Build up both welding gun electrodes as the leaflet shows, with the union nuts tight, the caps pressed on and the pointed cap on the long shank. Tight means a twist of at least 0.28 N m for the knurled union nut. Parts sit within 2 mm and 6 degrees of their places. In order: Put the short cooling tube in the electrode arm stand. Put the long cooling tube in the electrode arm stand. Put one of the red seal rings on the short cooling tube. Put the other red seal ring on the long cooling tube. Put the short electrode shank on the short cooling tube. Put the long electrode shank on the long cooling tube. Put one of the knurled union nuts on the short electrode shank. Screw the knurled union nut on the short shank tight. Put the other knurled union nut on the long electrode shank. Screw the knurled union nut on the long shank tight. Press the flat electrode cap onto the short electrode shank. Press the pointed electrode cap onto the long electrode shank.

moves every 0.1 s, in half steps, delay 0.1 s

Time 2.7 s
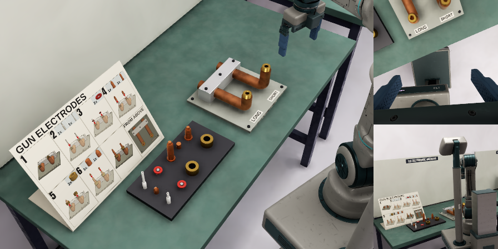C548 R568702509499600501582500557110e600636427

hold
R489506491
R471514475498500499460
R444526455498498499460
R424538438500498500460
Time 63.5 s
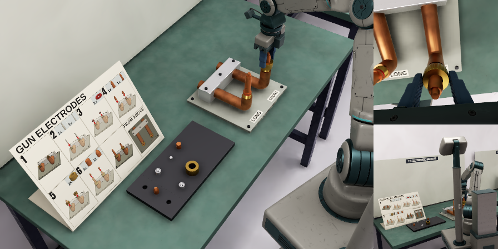C548 R555748546500600500571500570041e603653483

R500502500501616498500
R498502499501616498500e477496491
R498502499500618497500
R498502499500618497500
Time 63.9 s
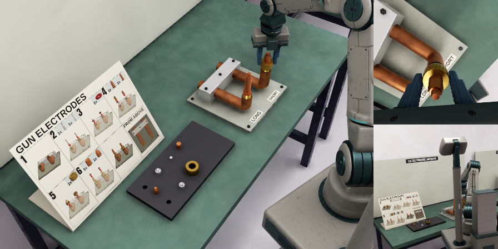C548 R555748546499600500600501495041e597651480

R497502500500616497500
R497502500501616498500
R497500500501616498500
R497500500501616498500
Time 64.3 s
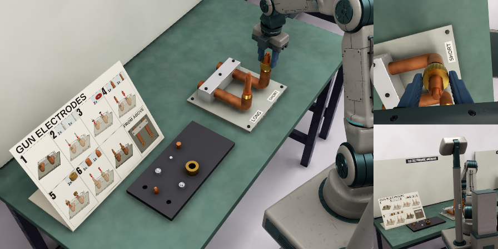C548 R555748546500600500563500422041e592650477

R497500500500616500500e481500494
R496500502500618500500
R496500502501618498500
R496500502501616498500
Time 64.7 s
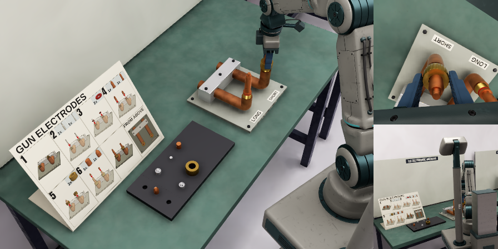C548 R555749546500600500484500401041e587650475

R496500502503616500500
R497500503503612500500
R497500503503588500500
R497500503503560497500e471502488
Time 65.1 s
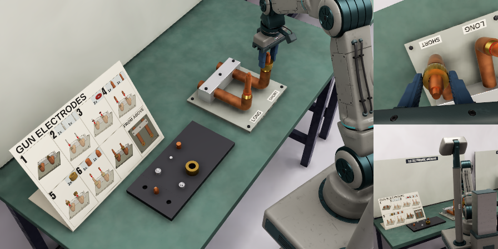C548 R555749546499600499415499448041e581650473

R497500503503544497500e440506478
R499500502503542497500e414514469
R500500503503542497500e401524466
R499498504503532497511e418524473
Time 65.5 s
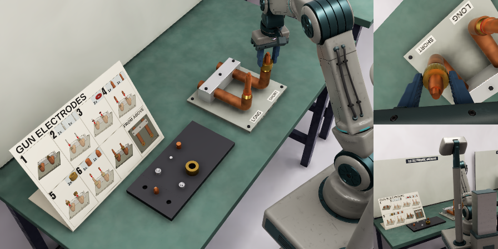C548 R555749546499600499404499474041e571651470

R499498504503516497500
hold
hold
hold
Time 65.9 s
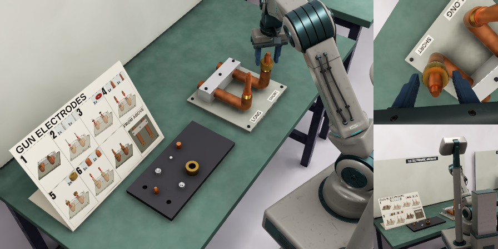C548 R555749546500600500401500485052e561654467

hold
R500500500500454500500
R500500500499406502500
R500500500499384502500
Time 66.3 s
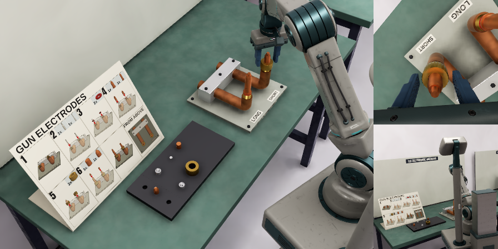C548 R555749546500600500407500464052e562654467

R500500500499384502500
R498500499499384502500
R500500500499384502500
R502500501500384500500
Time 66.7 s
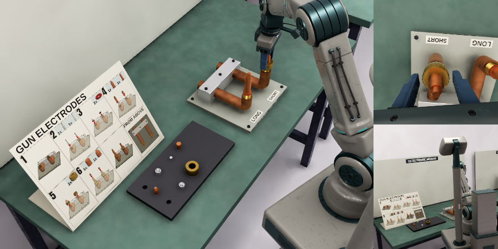C548 R555749546500600500474500403052e570651469

R500500500498382499500
R501500498497382500500
R500500500499384502500
R500500500499384502500
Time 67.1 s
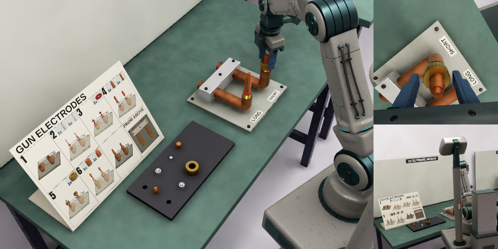C548 R555749546500600500555500416052e575650471

R498500499499384502500
R500500500499384502500
R502500501500384500500
R500500500500384500500
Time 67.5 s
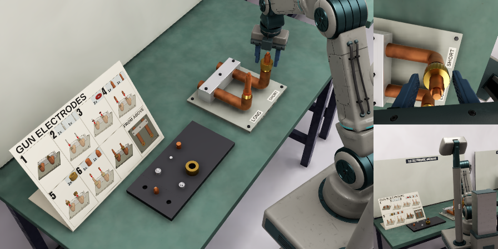C548 R555749546500600500599500484052e580650473

R498500499497384500500
R500500500497384500500
R502500501499382502500
R500500500499382502500
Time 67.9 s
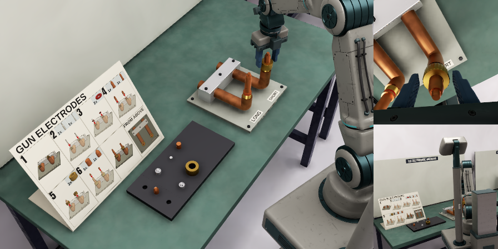C548 R555749546500600500584500554052e584650474

R501500498500384500500
R500502500500384500500
R500500500499384502500
R500500500499384502500
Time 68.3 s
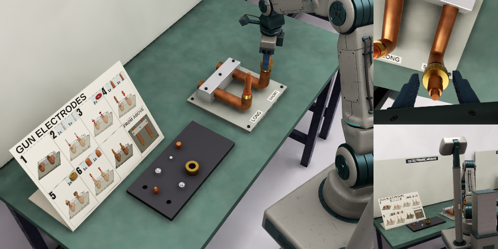C548 R555749546500600500506500600052e589650477

R501500498499384502500
R501500498500384500500
R503500500500384500500
R501500498499382502500
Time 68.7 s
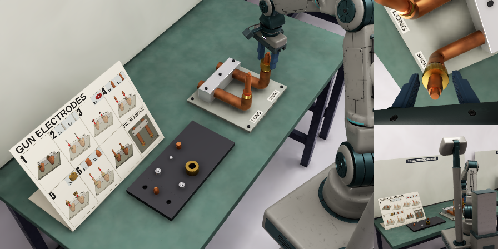C548 R555749546500600500438500578052e593651478

R501500498499382502500
R500500500499384502500
R501500498499384502500
R501500498499384502500
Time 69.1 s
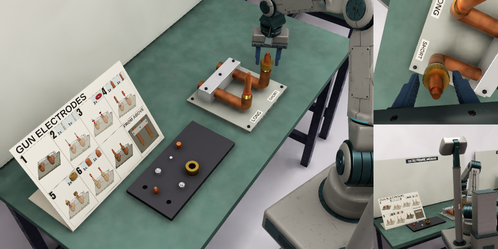C548 R555749546500600500400500506052e598652480

R501500498500392500500e538512517
R500500500500430500500
hold
hold
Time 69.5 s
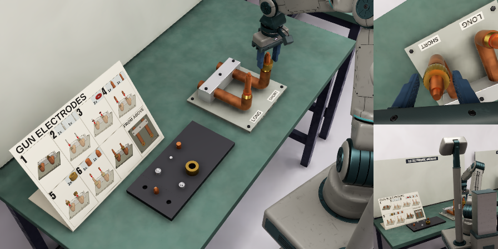C548 R556749546501600500416500446052e605654483

R500500500500500500460
R502500501500500500460
R500500500500500500460
R502500501500500500490
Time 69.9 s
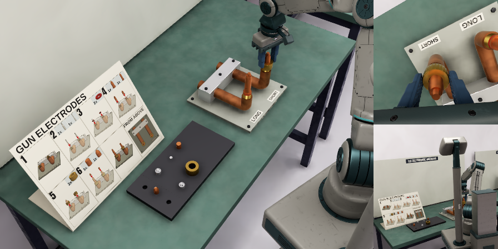C548 R555749546500600500416500446041e605654483

R502500501500500500490
R502500501500500500490
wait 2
R500500500500548500500
R500500500500594500500
R499500502501616498500
R500500503501616498500
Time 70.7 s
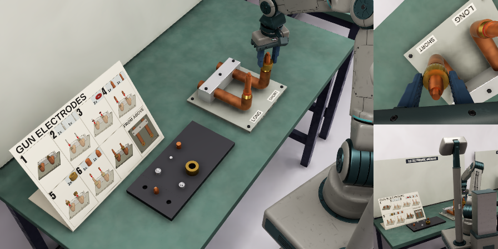C548 R555749545500600500403500475041e603653482

R500500503501616498500
R500500503501618498500
R500500503503618497500
R500500503503616497500
